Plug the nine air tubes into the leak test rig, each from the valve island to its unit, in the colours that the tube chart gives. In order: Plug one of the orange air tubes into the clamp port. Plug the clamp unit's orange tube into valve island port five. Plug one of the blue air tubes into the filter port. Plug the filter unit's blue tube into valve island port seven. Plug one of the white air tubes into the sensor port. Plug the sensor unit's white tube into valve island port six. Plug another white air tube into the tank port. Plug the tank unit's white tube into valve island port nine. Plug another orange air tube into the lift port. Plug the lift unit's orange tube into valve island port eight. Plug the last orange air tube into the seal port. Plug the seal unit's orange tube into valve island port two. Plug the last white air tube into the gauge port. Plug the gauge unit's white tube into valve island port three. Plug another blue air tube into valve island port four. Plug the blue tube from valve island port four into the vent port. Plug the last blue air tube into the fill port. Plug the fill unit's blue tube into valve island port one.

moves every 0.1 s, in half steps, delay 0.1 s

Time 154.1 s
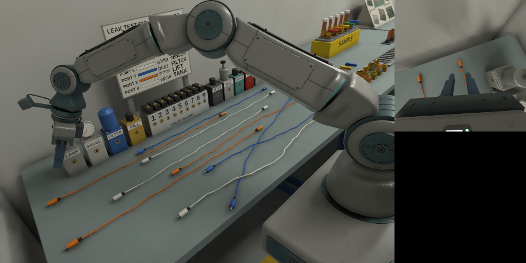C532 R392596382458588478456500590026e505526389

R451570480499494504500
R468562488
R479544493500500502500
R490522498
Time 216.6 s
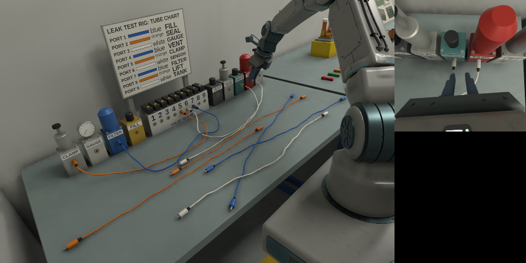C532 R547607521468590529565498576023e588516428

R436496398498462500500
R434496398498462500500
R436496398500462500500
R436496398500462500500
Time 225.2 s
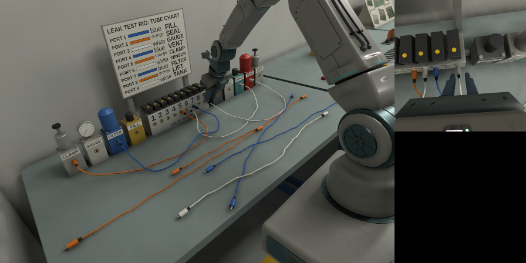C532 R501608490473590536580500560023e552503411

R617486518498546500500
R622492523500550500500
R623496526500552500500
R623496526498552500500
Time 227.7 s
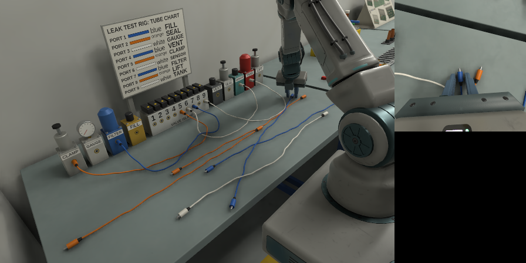C532 R589624506521590537587500451023e559512422

hold
R500500500500500500477
hold
hold
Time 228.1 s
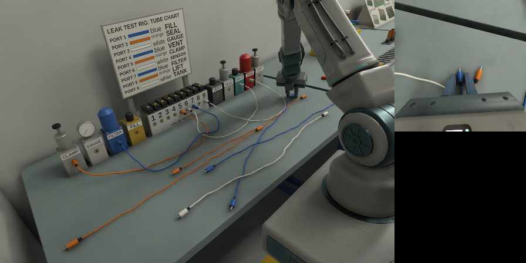C532 R589624506521590538587500451012e559512422

hold
R502490499
R505472495500504500500
R516456485500510500500
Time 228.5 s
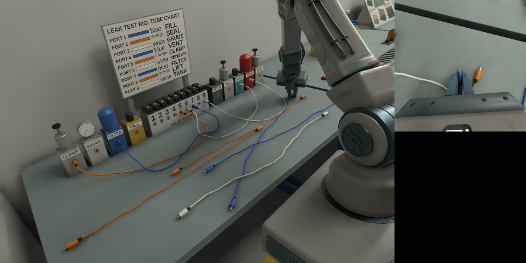C532 R590622506521590537587500451012e559511422

R528450470500518500500
R543462459500526500500
R551482451500534500500
R551502451500534500500
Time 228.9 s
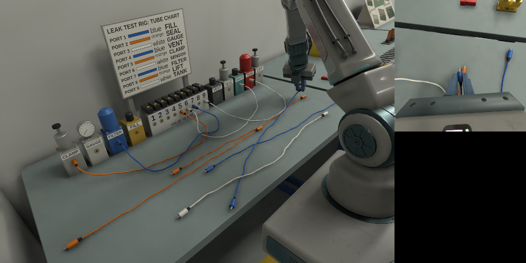C532 R597614498527590534578500438012e557506416

R549514452498530500500
R538524462498524500500
R525532475500516500500
R516536485500510500500
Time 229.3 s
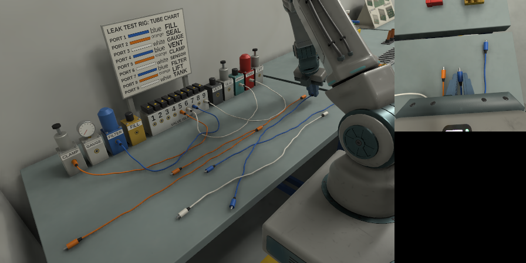C532 R606618489533591527564500423012e555506415

R511534490500506500500
R505524495500504500511
R501512496
hold
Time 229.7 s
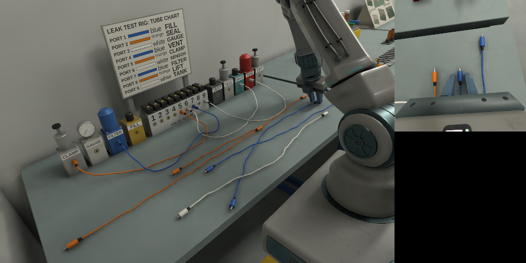C532 R608624487534591526560500420023e555509419

hold
hold
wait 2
R499476504
R493456511502500499500
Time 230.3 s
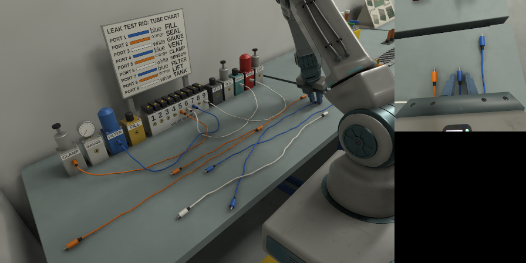C532 R608624487534591526560500420023e555509419

R475458535506502493500
R461474560507504487500
R458496562505504489500
R469510542503502495500
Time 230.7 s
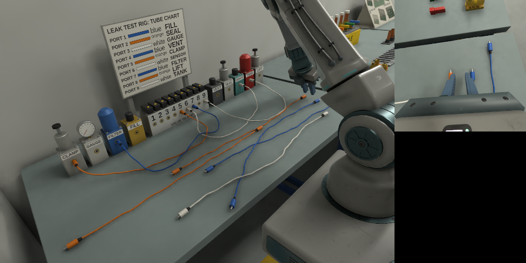C532 R602616496539587528559500419023e547511417

R489510522502502499500
hold
R500500500
hold
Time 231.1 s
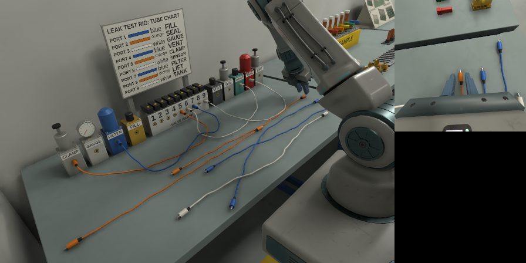C532 R599618501541587529558500418023e542517420

R500502500
R500516500
R500530500502500500500
R500530500
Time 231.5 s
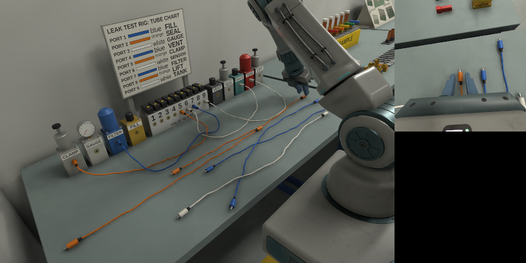C532 R599620500541587529558500418023e542517420

R500522498
R500512498
R500506500500500500477
hold
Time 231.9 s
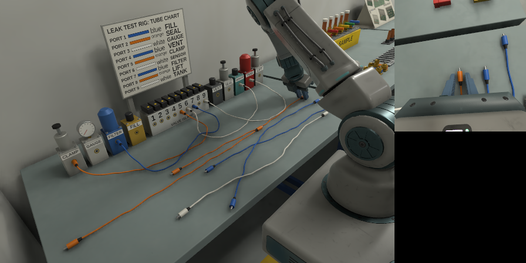C532 R599624500541586530558501418023e542519422

hold
hold
R500496502
R497478505
R491456512500498500500
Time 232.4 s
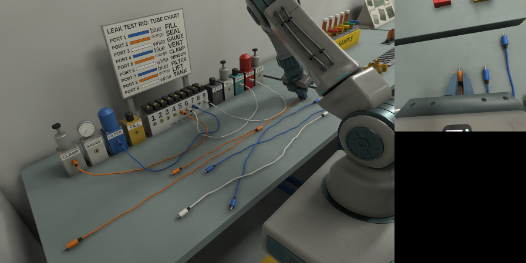C532 R599624501541586529558501418011e542520422

R482436522500490500500
R477428534500480500500
R476446539500466500500
R473474543500456500500
